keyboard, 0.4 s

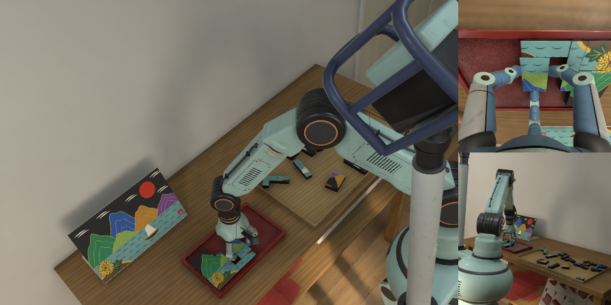R -136 1191 733, 0 100 -2, -97 0 -25, 48, tips 0 -32 147, 28 16 146, -27 15 146. Base. Camera 1221, -10 73 68, 99 13 0

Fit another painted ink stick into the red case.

> d1 s2 x15 thumb 0 -3 2 index 3 2 1 middle -2 2 1
